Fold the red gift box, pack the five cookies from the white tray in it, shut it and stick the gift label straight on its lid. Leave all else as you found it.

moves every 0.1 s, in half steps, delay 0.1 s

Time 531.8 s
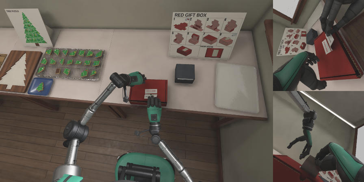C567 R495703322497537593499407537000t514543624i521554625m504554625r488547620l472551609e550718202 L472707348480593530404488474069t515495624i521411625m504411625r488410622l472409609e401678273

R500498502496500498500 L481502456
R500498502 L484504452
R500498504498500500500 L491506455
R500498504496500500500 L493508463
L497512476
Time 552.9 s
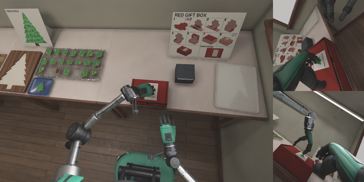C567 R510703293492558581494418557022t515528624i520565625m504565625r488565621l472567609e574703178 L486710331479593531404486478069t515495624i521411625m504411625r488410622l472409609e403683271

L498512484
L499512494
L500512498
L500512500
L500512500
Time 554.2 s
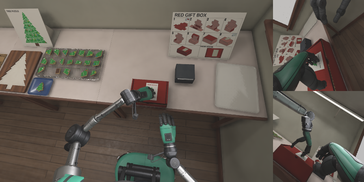C567 R510703293492558581494418557022t515528624i520565625m504565625r488565621l472567609e574703178 L486713328481593531403487478068t515495624i521412625m504411625r488410622l472409609e402685270

Li502495500
hold
Li503495500
Li503494500
hold
R502500500
hold
R500500502 Li502494500
hold
Li503493500
L498514504
L499514508
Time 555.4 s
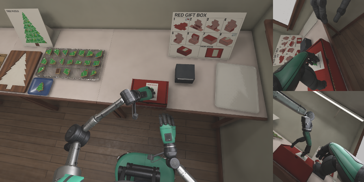C567 R510703293492558581494418557022t515528624i520565625m504565625r488565621l472567609e574703177 L485713328481593531403487478069t515495624i521412626m504411625r488410622l472409609e402685270

L501514512
L500514514i501493499
L500516516i500492499
L502516516i500492499
L502514516i500492500
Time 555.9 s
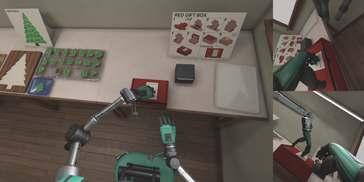C567 R510703293492558581494418557022t515528624i520565625m504565625r488565621l472567609e574703177 L486713331481593531403487478069t515495624i522411625m504411625r488410622l472409609e403684270

L502514514
L502514514
L500514516
L500514516i500494499
L498514518
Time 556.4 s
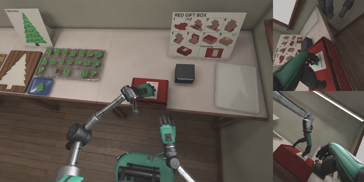C567 R510703292492557581494418557022t515528624i520565625m504565625r488565621l472567609e574703177 L486713334481593531403488478070t515495624i522409626m504411625r488410622l472409609e405683271

L498514518i499496499
L498514514
L497514510i499499500
L497512508
Li500500501
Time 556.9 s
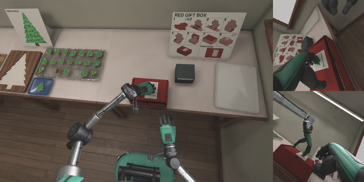C567 R510703293492558581494418557022t515528624i520565625m504565625r488565621l472567609e574703177 L487713336481593531403487478071t515495624i521407625m504411625r488410622l472409609e406683272

Li500501500
Li500502500
Li500503500
R500500502 L496512500
L496512498i500504501
L493512495i501505501
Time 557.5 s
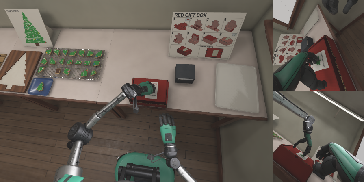C567 R510703293492558581494418557022t515528624i520565625m504565625r488565621l472567609e574703177 L487713336481593531403487478071t515495624i520407625m504411625r488410622l472409609e406683271

L493512491
L493512489i502507501
L494512487
L494512487i503508501
L494512487
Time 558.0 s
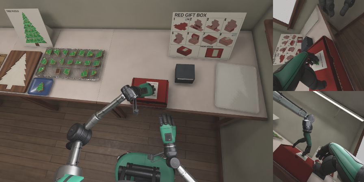C567 R510703293492558581494418557022t515528624i520565625m504565625r488565621l472567609e574703178 L486713334481593531403488477070t515495624i519409625m504411625r488410622l472409609e404684271

L496512486
L496512486i504505501
L497512488
L495512491i504503500
Li504502500
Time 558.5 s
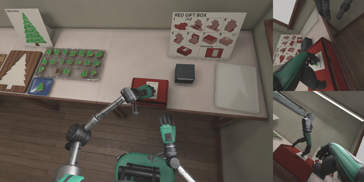C567 R510703293492558581494418557022t515528624i520565625m504565625r488565621l472567609e574703178 L486713331481593531403488477068t515495624i520413626m504411625r488410622l472409609e403684270

hold
Li504501500
hold
R498502500
R488512501502502500500 L498510496i503500501
R474528501504504500500e456534489 L498508496
R456546505506506501500 L498502498i503499501
R443560511508508501500 L496498498
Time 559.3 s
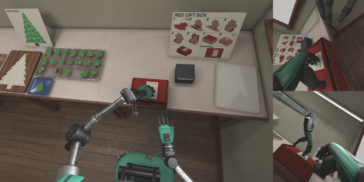C567 R506707293494556583495417556022t515528624i520565625m504565625r488565621l472567609e566709176 L486713331480593531404487477068t515495624i522413626m504411625r488410622l472409609e403684270

R442564517510510501500 L498494500i502499500
R446562523510510501500 L498490500i501499500
R453552528508510499500 L500486500i499499499e499486506
R459542531510510499500 L500486500i497499499
R468534536510510501500 L500488502
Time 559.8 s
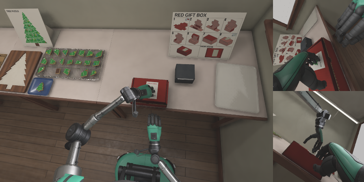C567 R494721298501549587500413549022t515528624i520565625m504565625r488565621l472567609e549718179 L485711330479593530404486478069t515495624i524411626m504411625r488410622l472409609e403683271

R477530541510510501500 L500490504
R483518544508508501500 L501490506
R487510544506508499500 L501492508
R495504539504506500500 L501494508
R502502532 L498494504
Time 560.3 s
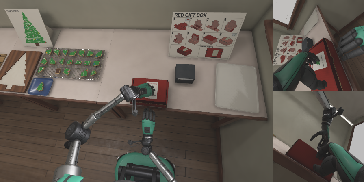C567 R488727309508542591504409541022t515528624i520565625m504565625r488565621l472567609e538722191 L485708332479593530404485478069t515495624i521411625m504411625r488410622l472409609e403681272

R504498520 L498496502
hold
hold
hold
hold
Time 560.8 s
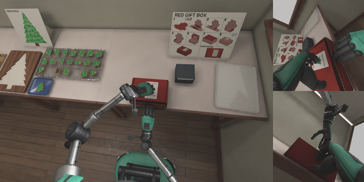C567 R488727314509541591504409541022t515528624i520565625m504565625r488565621l472567609e537722194 L485708333479593530404485478069t515495624i521411625m504411625r488410622l472409609e404681272

hold
hold
R500500498
hold
R500500498
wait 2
L499500510502504498500
L497500523504510498500
R500500502 L493500541507516495500
L492500553511520493500
